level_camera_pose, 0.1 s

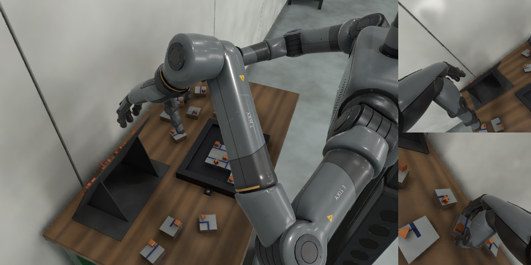R -95 811 1010, 0 100 0, -100 0 -9, 47, tips 17 15 124, 26 78 125, 6 79 124, -13 40 67. L -100 460 503, 0 100 0, 91 0 -41, 96, tips 17 13 122, 29 -106 123, 6 -107 125, -18 -107 121. Base. Camera 836, -1 70 71, 100 1 0
R476703502500600500400500491047t500500500i500500500m500500500r500500500 L475615376500600500591500459096t500500500i500500500m500500500r500500500 B500500500

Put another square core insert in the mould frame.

R476703502500600500400500491031t501515497i499492499m500492498r500500499
